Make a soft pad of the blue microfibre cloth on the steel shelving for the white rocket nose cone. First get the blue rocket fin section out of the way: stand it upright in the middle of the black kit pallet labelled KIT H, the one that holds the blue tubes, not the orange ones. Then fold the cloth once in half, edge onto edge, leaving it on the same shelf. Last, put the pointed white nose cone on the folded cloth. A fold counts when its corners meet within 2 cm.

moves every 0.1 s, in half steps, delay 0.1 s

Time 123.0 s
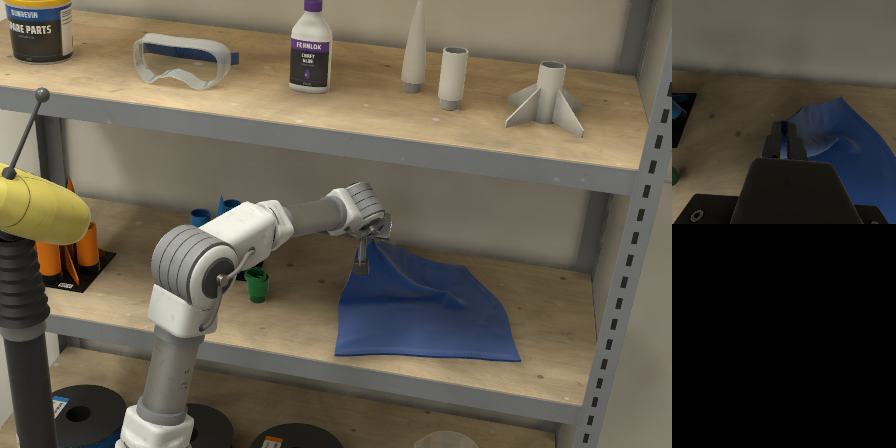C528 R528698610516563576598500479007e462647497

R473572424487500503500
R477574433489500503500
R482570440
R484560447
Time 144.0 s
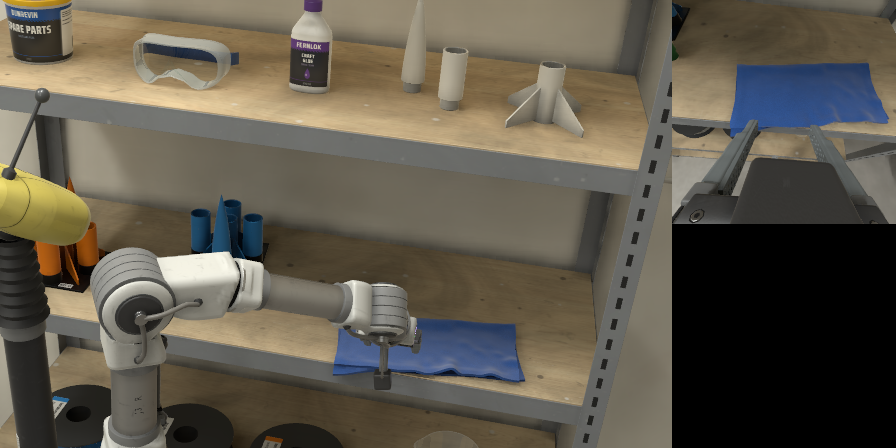C528 R535711550514571569598499480066e448644476

hold
hold
R500492500e502492499
R500480500e502480499
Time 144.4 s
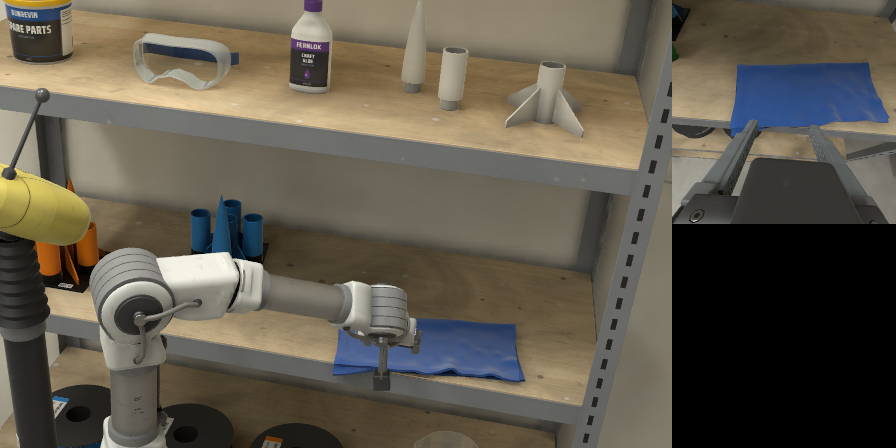C528 R534711550515571569598499480066e448644476

R500468500e502466500
R500456500e500458500
R500446500e498456500
R500448500e498458500
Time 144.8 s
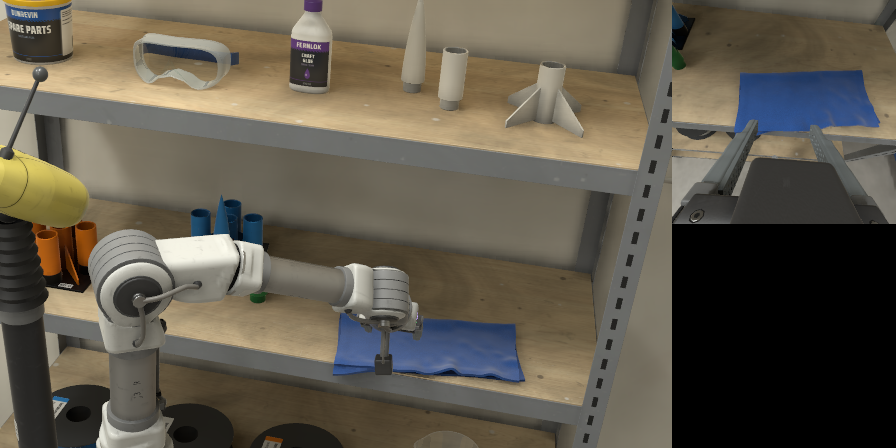C528 R534703550515571569598499480066e448637475

R500454500e500458500
R500460500e502458500
R500460500e502458500
R500458500e502458500
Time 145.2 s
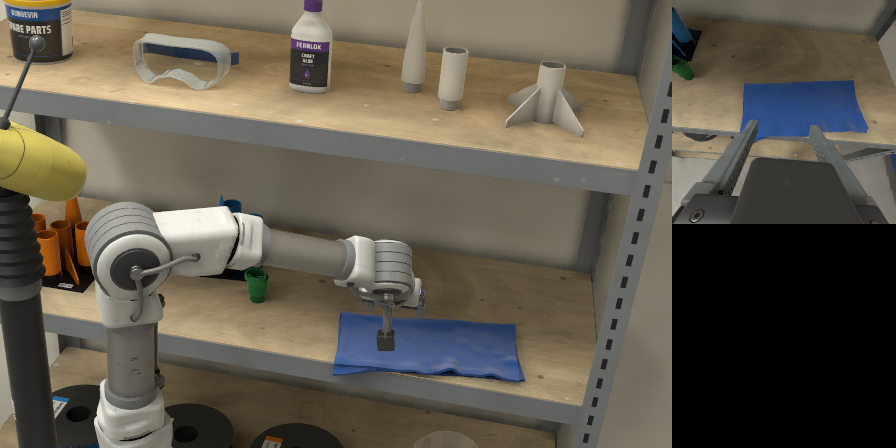C528 R534693550515571569598499480066e448628475

R500456500e500458500
R500460500e502458500
R500458500e502456500
R500458500e502456500
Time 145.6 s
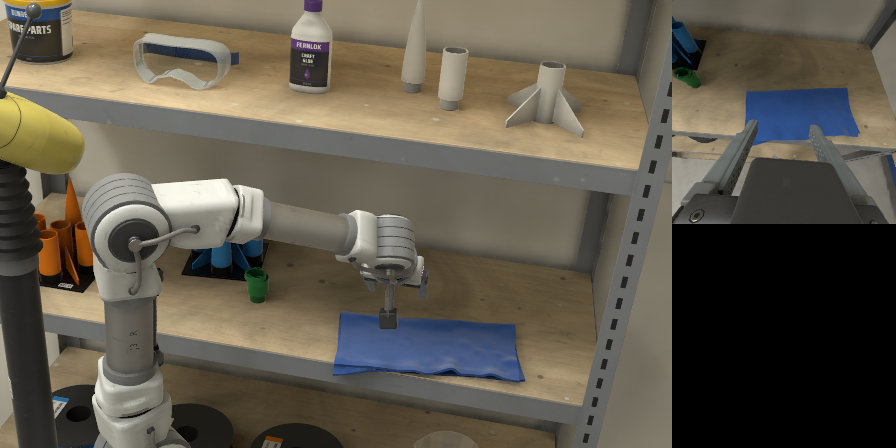C528 R534684550515571569598499480066e448619475

R500460500e501456502
R500470500e503458503
R500482500e503472503
hold
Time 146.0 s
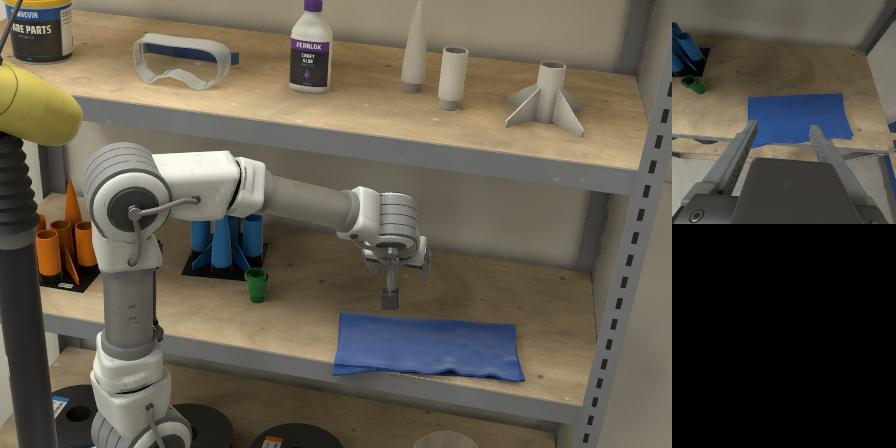C528 R534677550515571569598499480066e448610475

hold
hold
hold
hold
R500476502502500499500
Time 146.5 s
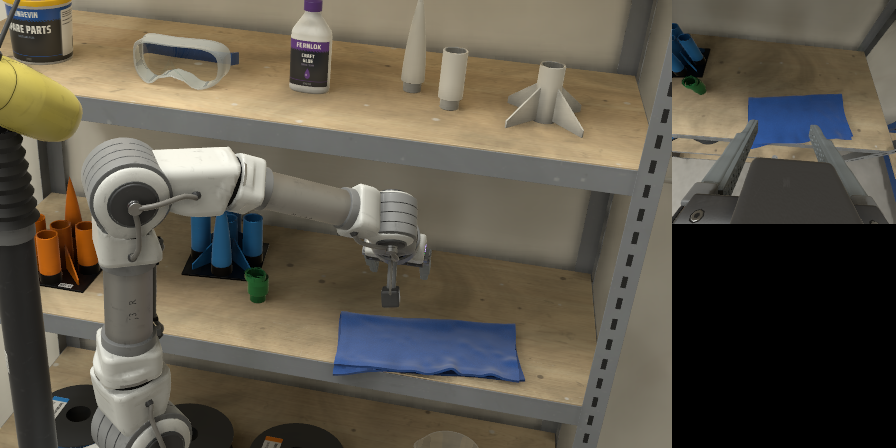C528 R534676550515571569598500480066e448609476

R495450505506500499500
R490422506511500498500
R486404507513502497500
R484392506514502495500
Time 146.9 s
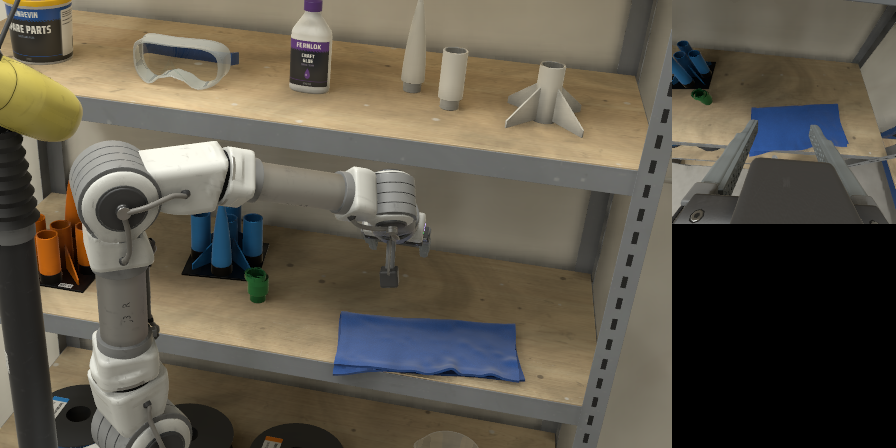C528 R533664551515567573598500480066e446609473

R482384506514500495500
R482384506515500496500
R482388508515502497500
R484394515513502497500
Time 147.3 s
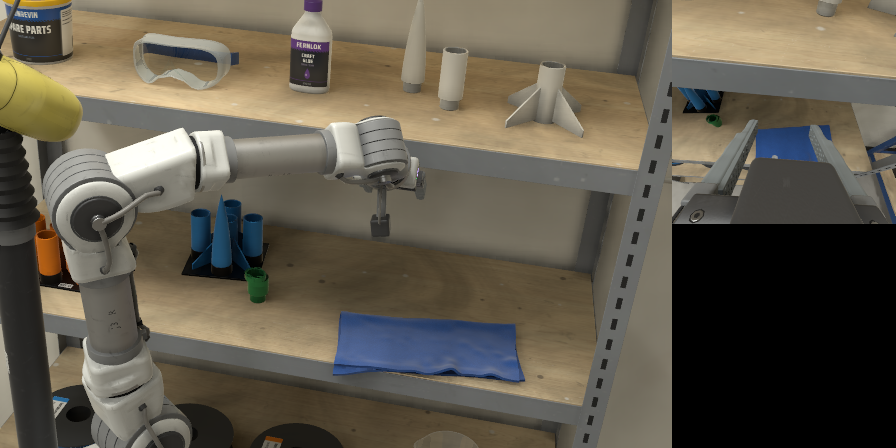C528 R529640552518558579598499478066e440610469

R487400528511504497500
R498408549509506498500
R508418570506510499500
R514442588504516499500
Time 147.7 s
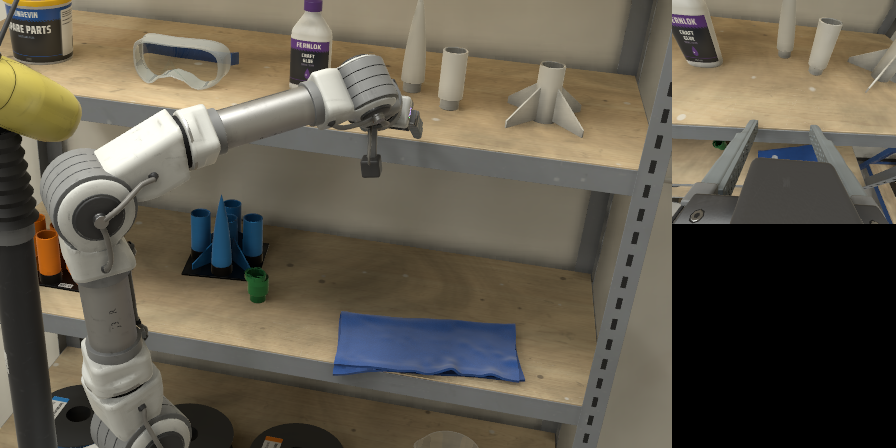C528 R528619560522553582597499475066e440610469

R507460596502520500500
R503470608502522500500
R503476608500524500500
R502478601500522500500
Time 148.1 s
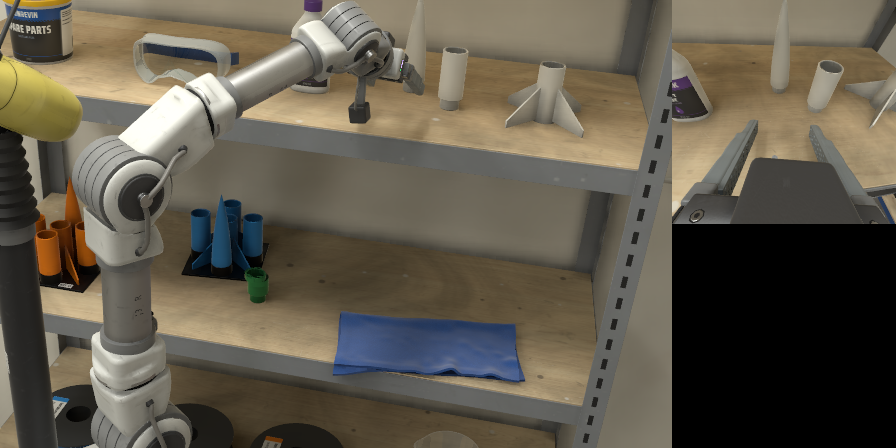C528 R529611581534552578592499461066e447609478

R504480592500520502500
R507488565500516502500
R504492542502510500500
R504494519
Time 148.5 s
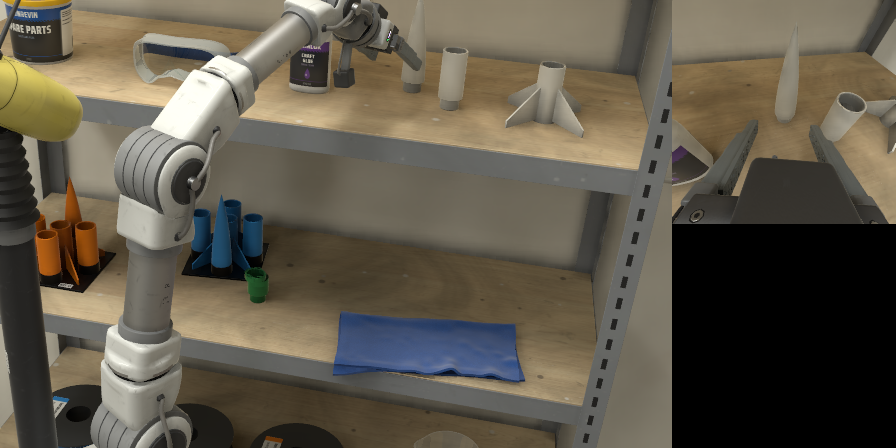C528 R530608598543554572586500449066e456609489

hold
hold
hold
R511508513
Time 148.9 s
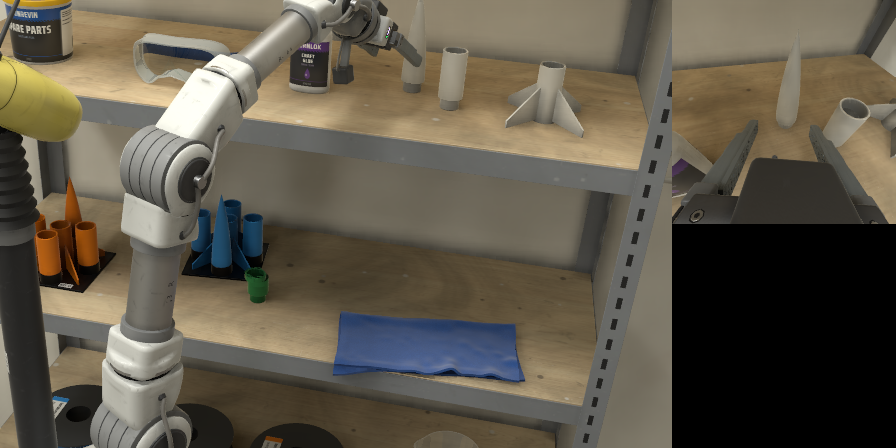C528 R530607600544553573586500448066e457610491

R522514526498502500500
R531524542
R533526549
R531522549
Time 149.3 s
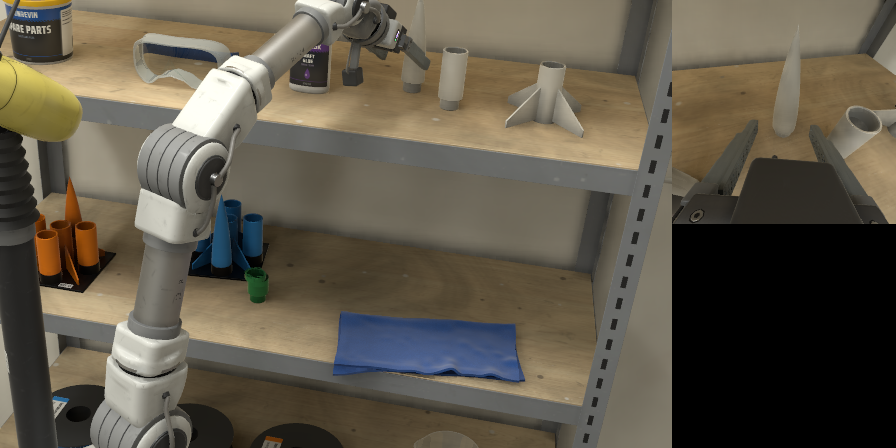C528 R535611606545554572585499447066e461611495

R526516543
R521510534
R516506527
R509502514
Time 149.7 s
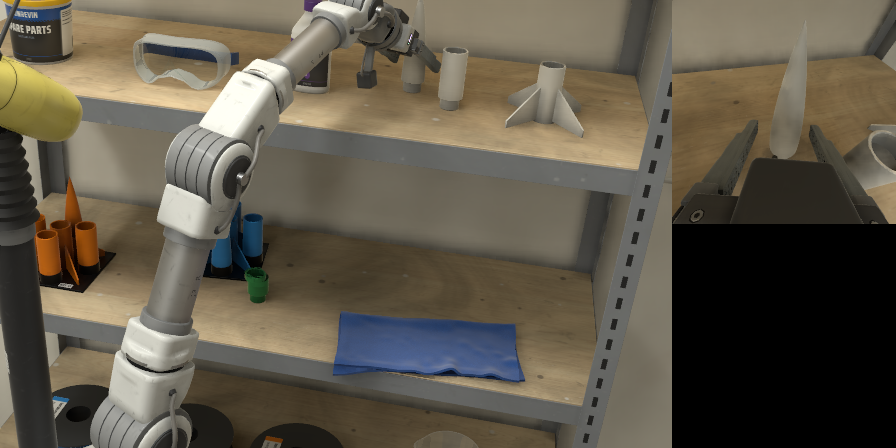C528 R540614615545554572585499447066e468614504

hold
hold
R500500500500500500460
R500500502500500500460
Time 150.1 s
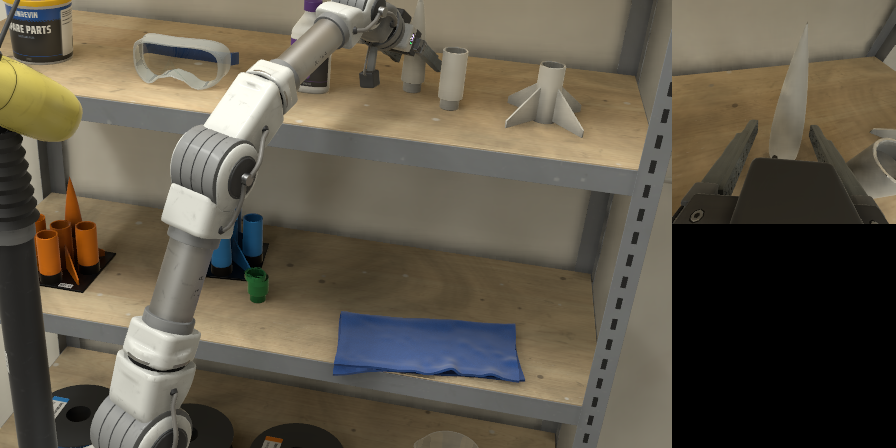C528 R541614616545554572585499447066e469615505

R500500500500500500460
R500500500500500500460
R500500500500500500463
hold
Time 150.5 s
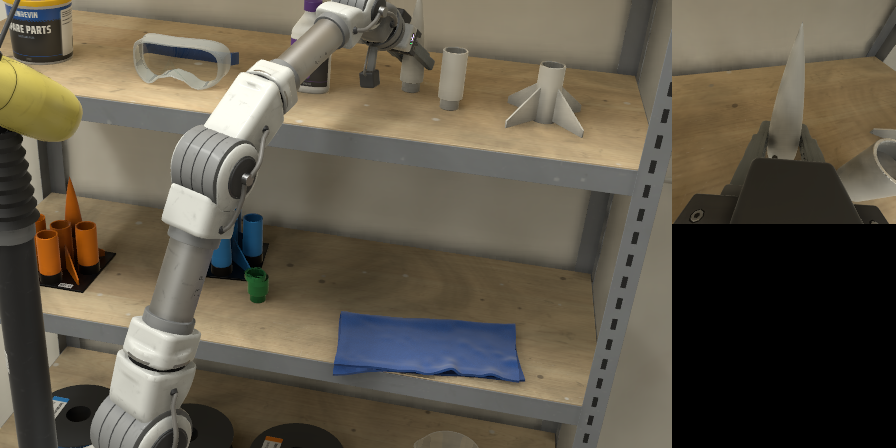C528 R541614616545554572585499447034e469615506

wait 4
R495482486
R489468470500502498500
R484468440500506498500
R482482415502508499500
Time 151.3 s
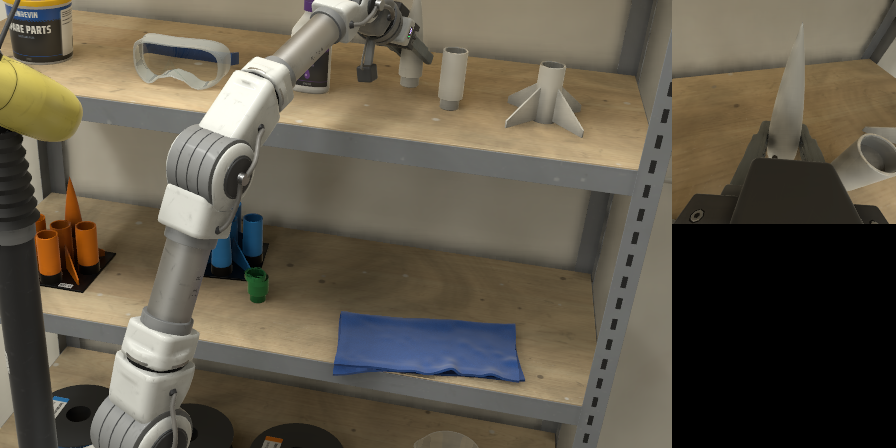C528 R539610612546553571585499447034e468614504

R479490398502510500500
R477494391500510500500
R479496392500510500500
R481498390500508498500
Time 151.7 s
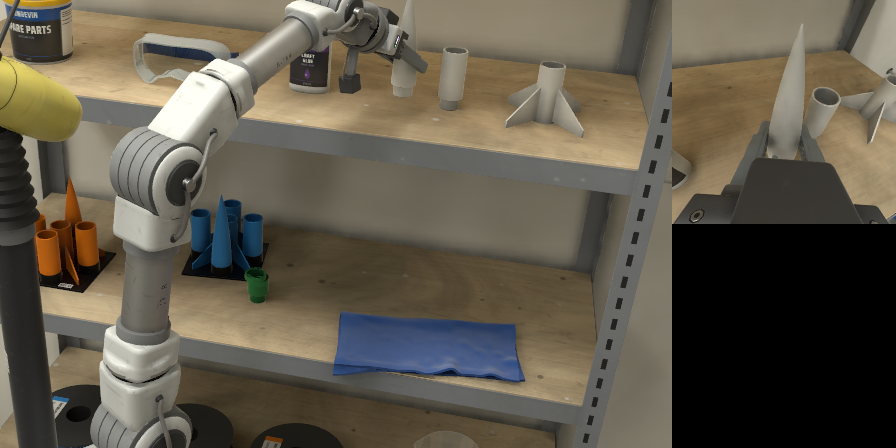C528 R535608590551551569581499441034e455609488

R486498389502508499500
R492502389502508499500
R500516391500508500500
R502532398500508500500
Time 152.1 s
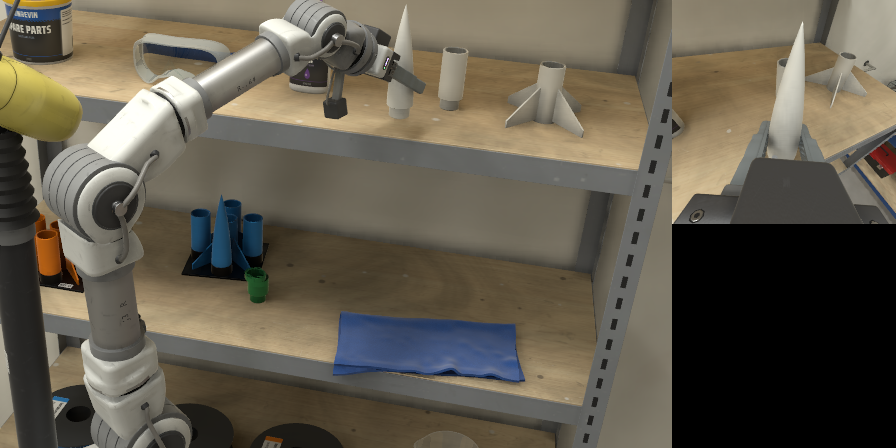C528 R533608566556549567577499436034e440609472

R506564423500508500500
R509592453500508500500
R513608479500510500500
R513608489500510500500
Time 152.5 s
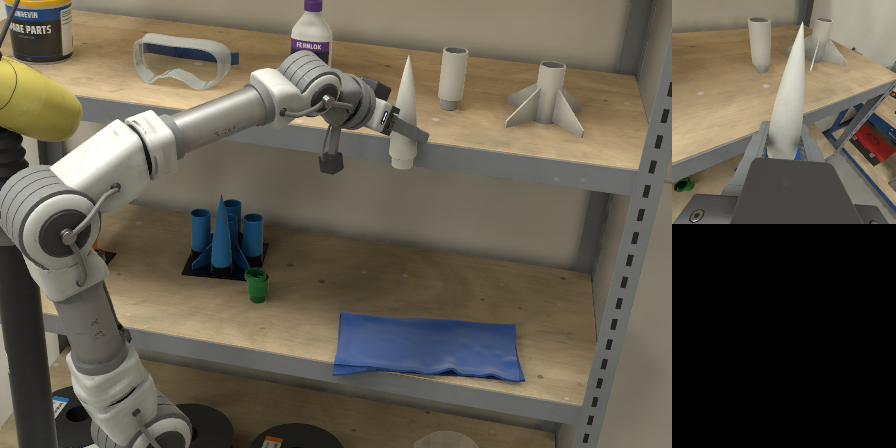C528 R535623552560548564573500432034e430612462

R514608495498510500500
R515610496498508500500
R517612496500508502500
R517608496500510502500
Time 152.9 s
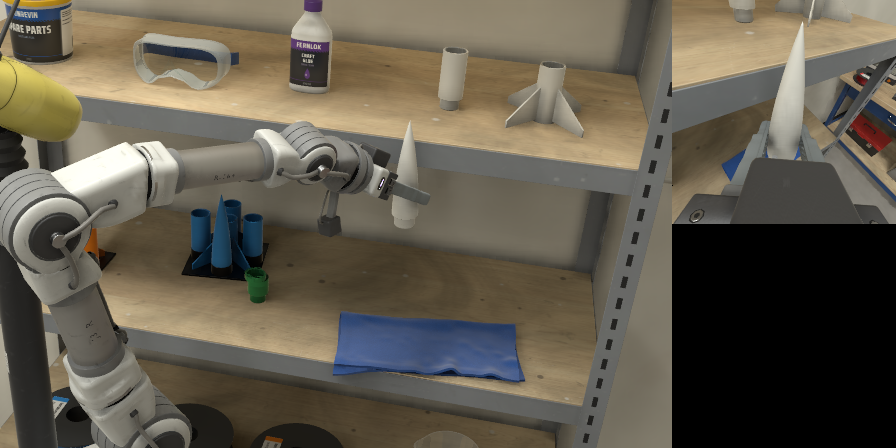C528 R538647551564549560568499427034e428613461

R516606502498510500500
R518608509498508500500
R522608518500506502500
R524608527500504502500
